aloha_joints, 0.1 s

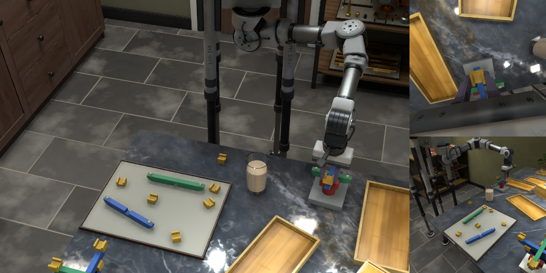R joints -69 103 101 91 77 79 1, 744 234 142, 0 0 -100, -33 -94 0, 29. Torso joints 566. Base. Camera 1881 -45 1358, -73 -6 -68, -5 100 -4
[-1.212, 1.801, 1.756, 1.583, 1.336, 1.386, 0.013, 0.26, 0.566, 0.000, 0.000, 0.000]

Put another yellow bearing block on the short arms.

[-1.208, 1.797, 1.759, 1.577, 1.339, 1.385, 0.024, 0.18, 0.566, 0.000, 0.000, 0.000]
